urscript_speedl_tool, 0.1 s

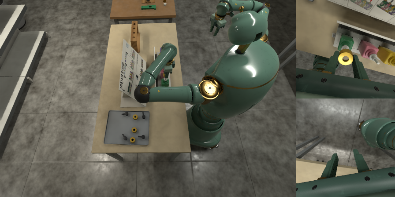R 462 849 982, 0 100 0, 41 0 -91, 40. L 91 864 621, 0 100 -1, -8 1 100, 34. Base. Camera 1071, -3 89 45, 100 3 0

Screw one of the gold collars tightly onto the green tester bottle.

speedl(in_tool([0.000, 0.000, 0.000, 0.00, 0.00, 0.00]), a=5) # right
rq_move(163) # right
speedl(in_tool([-0.004, -0.003, 0.008, 0.00, 0.00, 0.00]), a=5) # left
rq_move(187) # left
set_base([0.000, 0.000, 0.00])
